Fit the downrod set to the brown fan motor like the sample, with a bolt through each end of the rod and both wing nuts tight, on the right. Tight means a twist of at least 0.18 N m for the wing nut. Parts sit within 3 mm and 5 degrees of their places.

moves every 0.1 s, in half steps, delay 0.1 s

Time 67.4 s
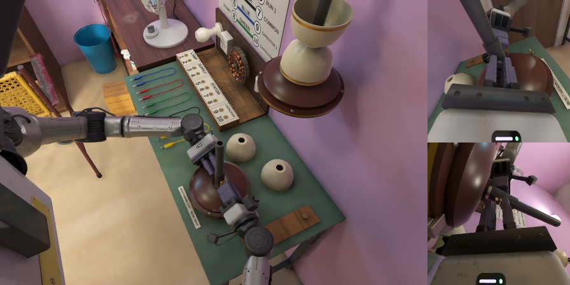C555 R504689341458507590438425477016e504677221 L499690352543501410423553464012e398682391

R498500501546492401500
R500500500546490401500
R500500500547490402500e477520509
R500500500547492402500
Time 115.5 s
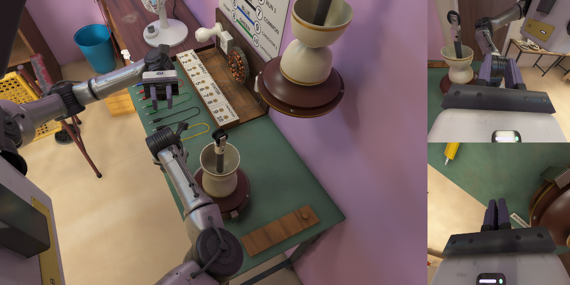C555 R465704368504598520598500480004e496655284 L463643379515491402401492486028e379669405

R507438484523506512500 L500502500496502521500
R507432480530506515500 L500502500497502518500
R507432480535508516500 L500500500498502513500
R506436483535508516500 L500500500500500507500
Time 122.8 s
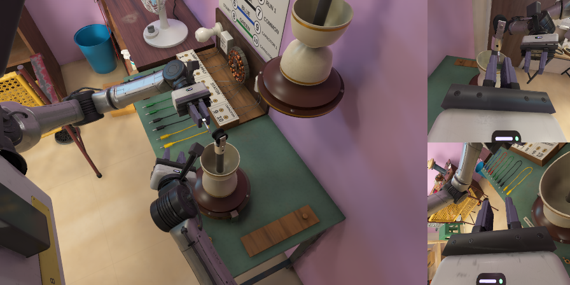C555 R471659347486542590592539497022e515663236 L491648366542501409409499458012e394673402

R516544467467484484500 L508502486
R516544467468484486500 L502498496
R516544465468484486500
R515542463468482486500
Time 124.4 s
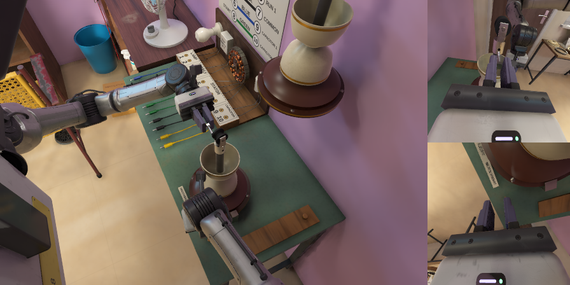C555 R489698317494599514596502527022e528631239 L493648363543501410410501457012e396674400

R521538473479488485500
R515524482485492490500
R508512490492496495500
R502504496
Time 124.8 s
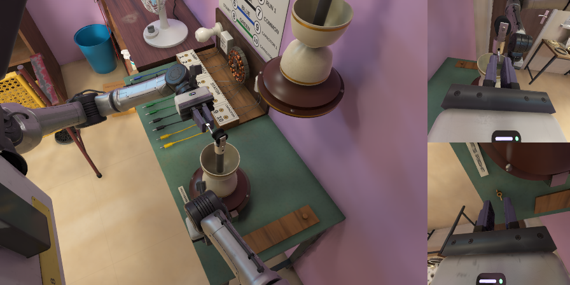C555 R493704312502600501594498534022e527631242 L493649363543501410410501457012e396674400

hold
hold
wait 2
L503500493
L504500488
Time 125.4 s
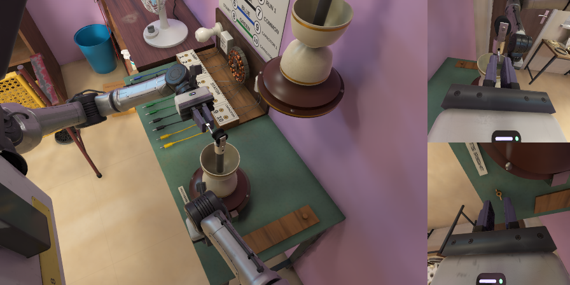C555 R493705312503600500594497534022e527631243 L493649363543501410410501457012e396674400

L506500487
L504500488
L504500491
L504500491
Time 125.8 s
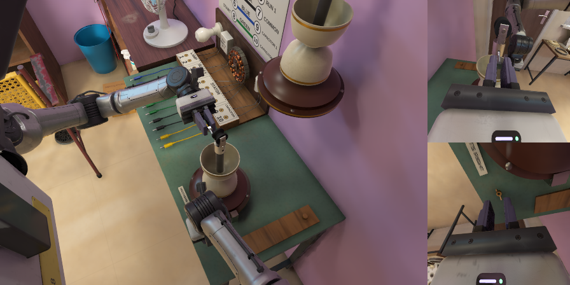C555 R493705312503600500594497534022e527631243 L494649361543501410410501457012e398675400

L505500492500498500500
L503500493
hold
hold
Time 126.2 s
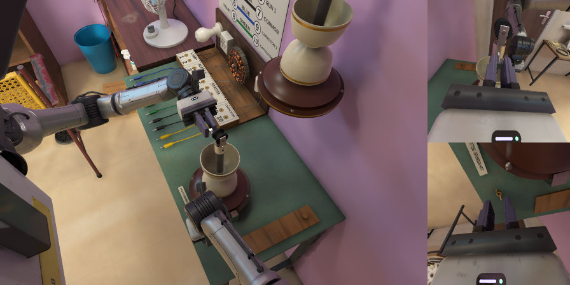C555 R493705312503600500594497534022e527631243 L495649359543501410410501457012e398675399

hold
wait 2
R500518500 L503500493
R501536502499498498500 L506500487
R500544500 L509500483
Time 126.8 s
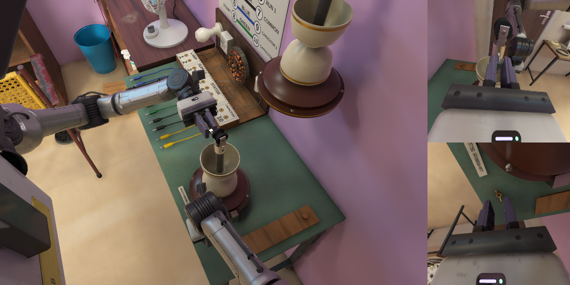C555 R493706312503600500594497534022e527632243 L495649359543501410410501457012e398675399

R500536500500498500500 L509500483
R500530500 L509500483
R500524500 L509498483
R500518500 L507498484
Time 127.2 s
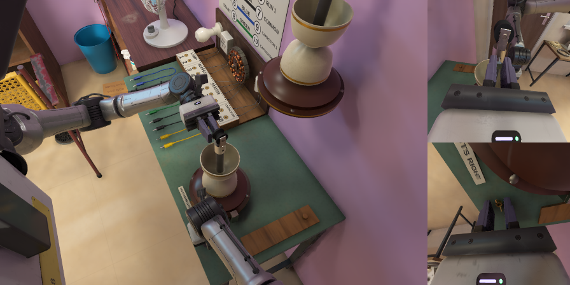C555 R493714312503600500593497536022e526637244 L497649355543501410410500457012e400676398

R502512499 L507500484
L505500485
R502502499 L504500488
hold
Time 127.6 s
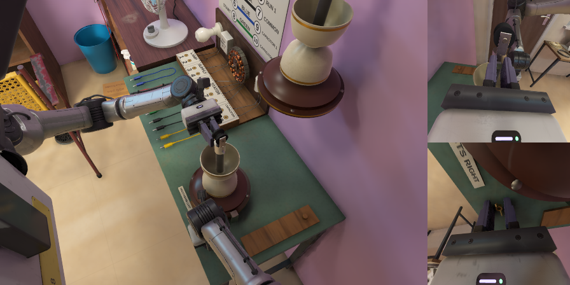C555 R493717312503600500593497535022e525639244 L498649352543501410410501457012e402676397

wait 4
R500500500500500500478
hold
hold
hold
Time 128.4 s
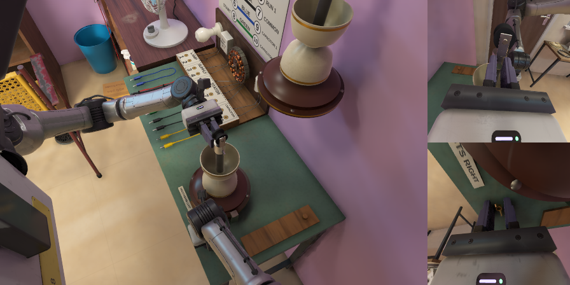C555 R493717312503600500593497535022e525639244 L499649351543501410410501457012e402676397

hold
hold
hold
hold
R500478500e504480502 L500500500497500507500
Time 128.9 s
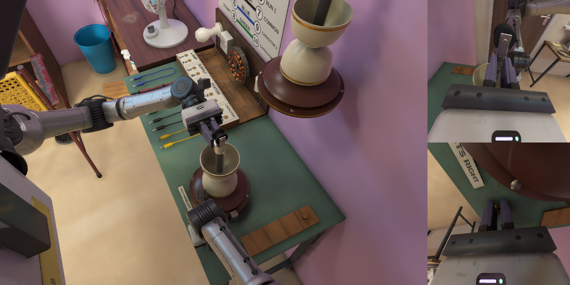C555 R493717312503600500593497535011e525639244 L499649351543501410410501457012e402676397

R500456500 L500500500494500510500
R503442501 L500500500494500513500
R501446502499504503500 L499500498492500514500
R501454506502508508500 L499500498492500514500
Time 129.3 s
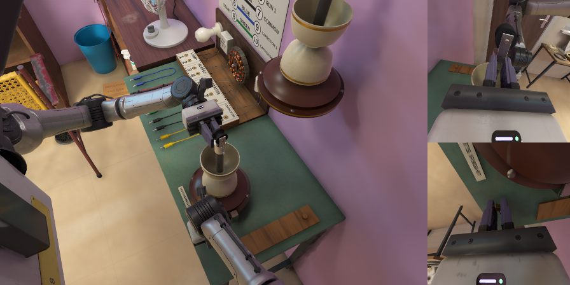C555 R493709312503600500593497535011e527634243 L499649352543501410410494457012e402676397

R501464509505512513500 L500500500494500513500
R503466512509520518500 L500500500495500515500
R505462516510526524500 L500500500495500515500
R506462518511528526500 L499500498494500513500
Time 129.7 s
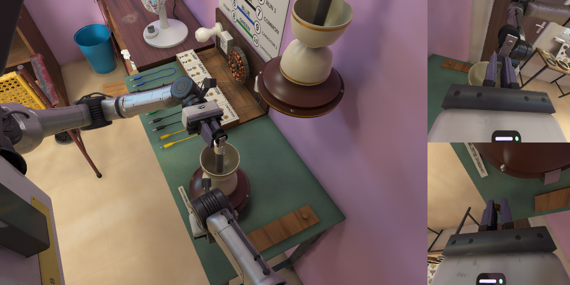C555 R494701313495600504596504527011e528631240 L499649351543501410411482457012e402675399

R506462518511528526500 L500500500494500513500
R503464517512528528500 L500500500494502513500
R503466517512526528500 L500500500492502514500
R504468514510526529500e501506474 L499500498492500514500
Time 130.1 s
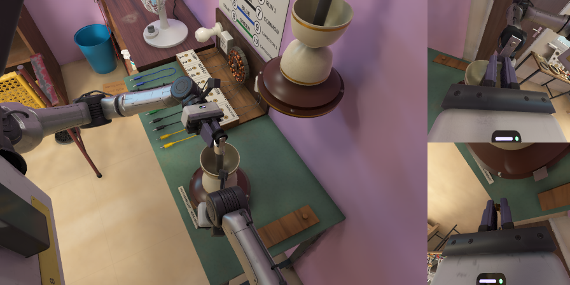C555 R494692317477596514597522507011e528632233 L499649351543501410414472458012e402674399

R503470512508526530500 L499500498494500513500
R503472512508524530500 L500500500494500513500
R503472510508524530500 L500500500494500513500
R503474510508524530500 L500500500494500513500
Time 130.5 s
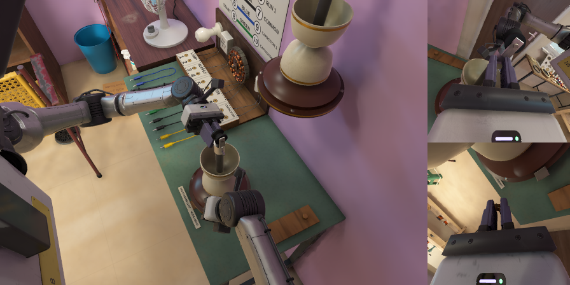C555 R495686320461588526590542492011e528634228 L499648351543501410417461460012e401673400

R503474510510524532500 L499500498494500513500
R502476508510524532500 L500500500494500513500
R502476508508524533500 L500500500496500512500
R503476510508524533500 L500500500496500509500
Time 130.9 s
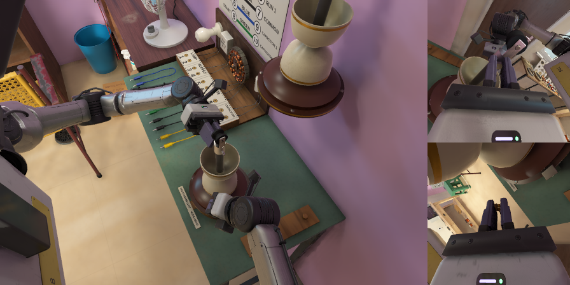C555 R496681322448576539576562480011e527638222 L499648351543501410421451462012e401672401

R505476509508522533500
R504476507508522533500
R504478507507522531500
R504476507507522531500
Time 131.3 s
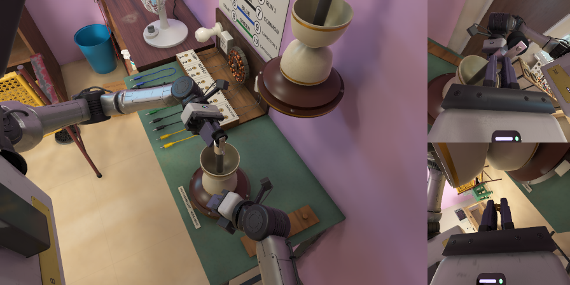C555 R497675323440560552555579473011e525643217 L499648351543501410423448463012e401672402

R505474509508522533500e489520478
R505474509508522533500
R507474508508522533500
R508474509508524533500
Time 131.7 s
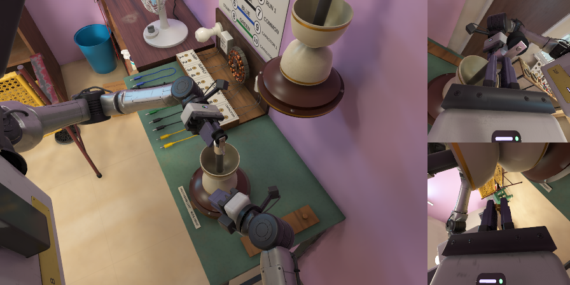C555 R498670325437543565531590470011e523648213 L499648351543501410423448463012e401672402

R511472510508524533500
R512468512508522533500
R514466515510522532500
R516462519510522532500
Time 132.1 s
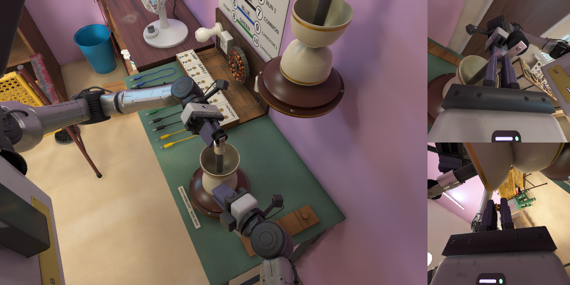C555 R500664327441525577504596472011e520653210 L499648351543501410423448463012e401672402

R519456524508522533500
R520450530507520531500
R520450534506518526500e502500520
R513462537507514519500e505496525
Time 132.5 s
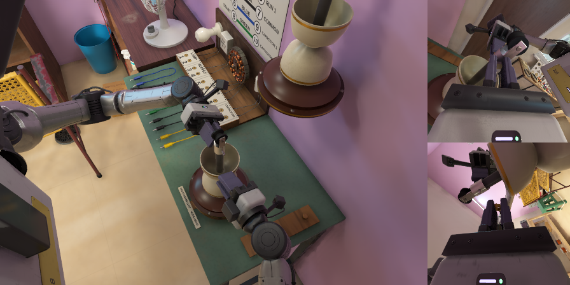C555 R503656331449510585481595478011e518656211 L499648351543501410423448463012e401672402

R503476536504510511500e505498527
R497490525501504506500
R496494516
R497500507
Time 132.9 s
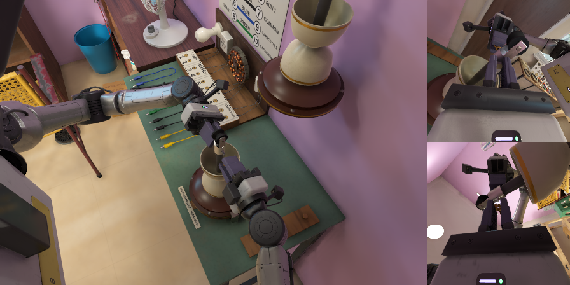C555 R505649339456500590467593483011e519656216 L499648351543501410423448463012e401671402

hold
hold
hold
hold
R497500507500502500500
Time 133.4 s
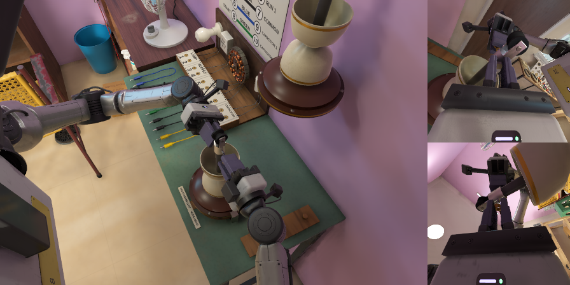C555 R504649340456500590467593483011e519656217 L499648351543501410423448463012e401671402

R494500513
R492500514
R494500513
R494500510
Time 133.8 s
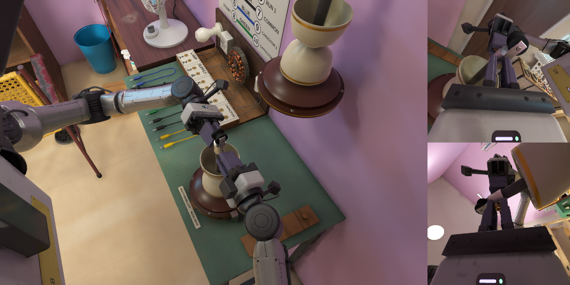C555 R503649342456500590466593483011e519656219 L499648351543501410423448463012e401671402

R494500510
R496500509
R497502507
R497502507
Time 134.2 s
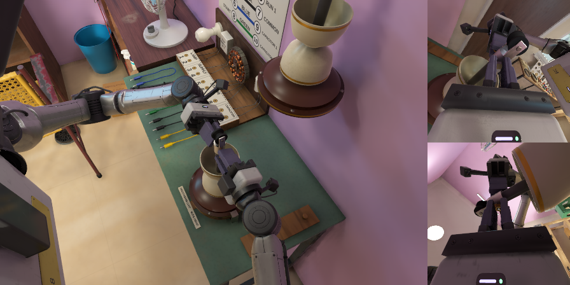C555 R502649344456500590466593483011e520656221 L499648352543501410423448463012e401671402

hold
hold
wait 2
R497500502481500542500 L501498495516500467500
R498500504461500584500 L501500495530500433500
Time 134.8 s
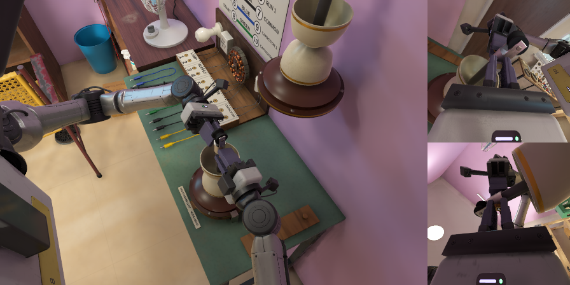C555 R502649344456500590464592482011e520656221 L499648352543501410422450462012e401671402

R498500504452500603500e510484501 L501500495537502417500
R498502504451500601500e504494502 L501500495539502416500
R498502504460500585500e501498502 L502500496540500415500
R498502504471500561500e504494502 L502500496539500414500
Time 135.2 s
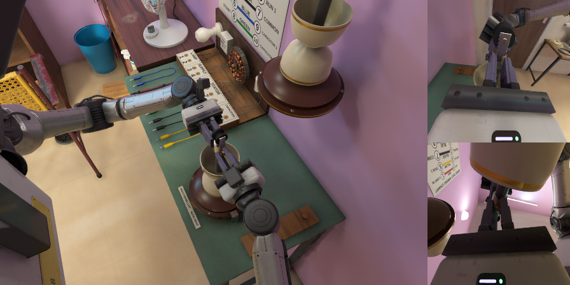C555 R502649344456499590416537460011e521653221 L498649352543502410410511458012e402676397

R497502502483500534500e504494502 L501500495539500414500
L501500495539500416500
L500500496539500416500
L501500497536502420500
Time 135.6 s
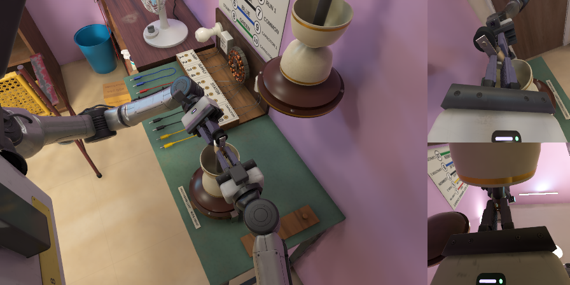C555 R502649344457500590411515457011e522652221 L499649352543502410431564468012e404681391

L502500496525500448500
hold
hold
L500500496499500498500
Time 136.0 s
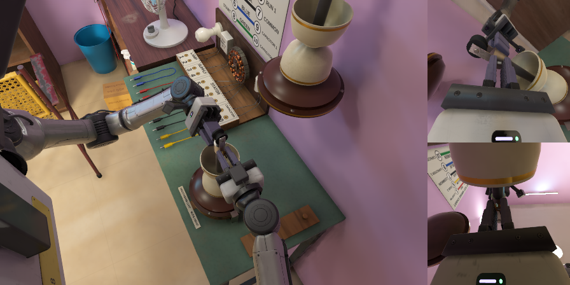C555 R502649344457500590411515457011e522652221 L499649352544502410460590482012e405684388

hold
hold
R497502502500500500514
R497502502500500500505
hold
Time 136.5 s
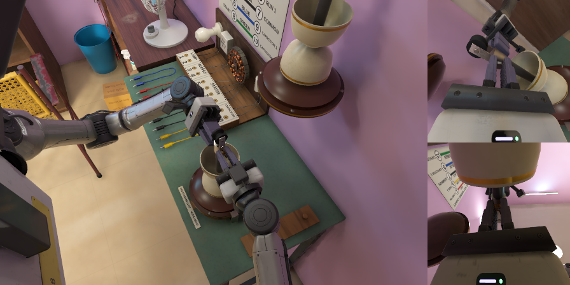C555 R502649344457500590411515457011e522652221 L498649352544501410460590482012e405684388

L502500496
R502500499
R510500482493502497500
R520500467489500490500 L500500500499500505500
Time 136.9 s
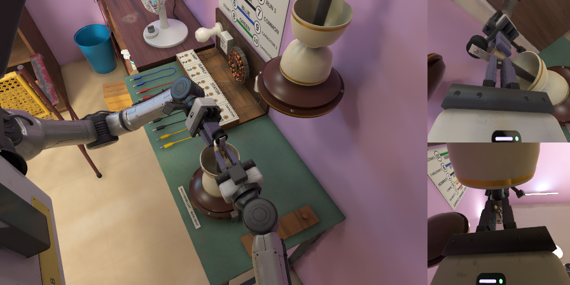C555 R502649344457500590411515457016e522652221 L499649351544501410461590482012e406684387

R516500472502498468500 L501500497486500534500
R506500490519496447500 L499500498469500565500
R497502502530496433500 L497498502462500581500
R499500503532494432500 L499498503460500582500
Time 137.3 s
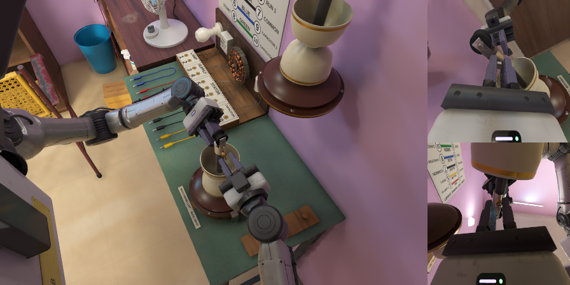C555 R505649340457507590419541458016e523649217 L499649351543501410435570470012e405682390

R502500499532494432500 L500500500460498582500
R502500499532496432500e488524503 L500500500461498584500
R498500501532496432500e488522503 L498500501461500584500
R498498501532494432500e487524505 L500500500460500582500
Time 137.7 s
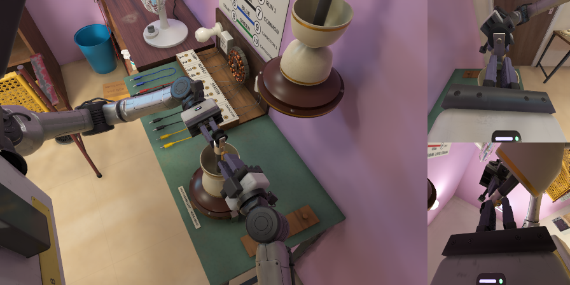C555 R505649340457507590452583471016e520655217 L498649351543502410410511457012e403678395

R500500500532494432500 L500500500460500582500
R500500500531494435500 L500500500463500578500
R494502510526496445500 L500500500477500551500
R491500520518498464500 L500500500495500515500
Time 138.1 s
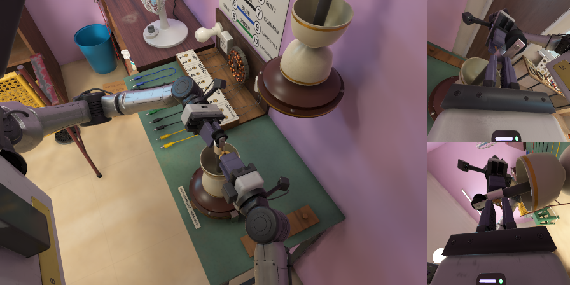C555 R505649340457507590498600491016e517661218 L499648351543501410422451462012e401672401

R491500517497500507500 L499500498515500470500
R497500507477504547500e514476501 L500500500529500436500
R502500499468506568500e519468493 L501500497538500419500
R502502496466506572500 L501500497539502414500
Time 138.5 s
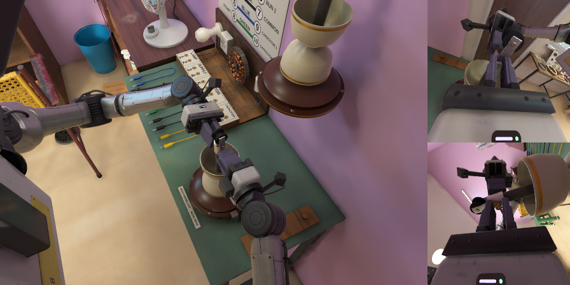C555 R503649343457507590486598486016e517661221 L499649351543501410412478458012e402674400

R502502499466506572500 L500500500539502416500
R500500500466506572500 L498498501539502416500
R500500500466506572500 L500500500539500416500
R499500498468506571500 L499500498539500416500
